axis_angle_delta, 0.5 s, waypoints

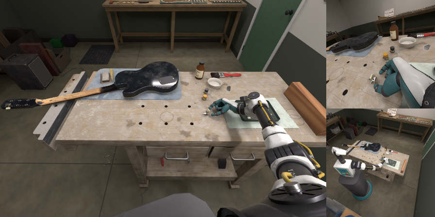R 506 -460 28, 18 75 -64, 97 -24 0, 19, tips 15 23 124, 15 71 125, 7 43 74, -10 40 66, -22 39 59. Base. Head -18 48. Camera 65 -31 662, 64 -20 -74, -31 -95 0

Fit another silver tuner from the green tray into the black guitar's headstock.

position: 0.4 1.5 -1.4; rotation: -0.24 -0.24 0.94 0.9; thumb: 0.0 0.0 0.0; index: 0.0 0.0 0.0; middle: 0.0 0.0 0.0; ring: 0.0 0.0 0.0; little: 0.0 0.0 -0.1
base: 0.0 0.0 0.0
